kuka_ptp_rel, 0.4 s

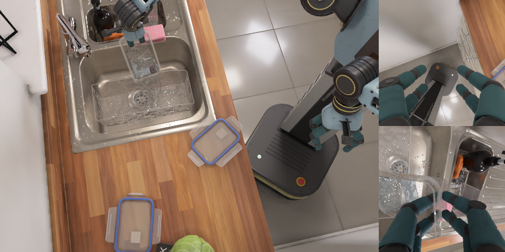R joints 31 101 -68 79 -94 62 -71, 245 -715 1019, -19 -29 -94, -52 -78 35, 0, tips 18 -6 131, 19 7 130, -19 7 130, -19 -6 131. L joints 112 -3 -99 113 -79 91 46, 291 -35 1163, 22 27 -94, 42 -89 -16, 49, tips 19 32 130, 19 -33 131, -19 -33 131, -19 33 131. Torso joints 870. Camera 681 -208 1972, -27 -17 -95, -54 84 0

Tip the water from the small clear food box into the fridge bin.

R: PTP_REL {A1 -1.07, A2 -2.42, A3 1.97, A4 2.11, A5 -8.46, A6 4.29, A7 7.05}
L: GRIP(49.9)
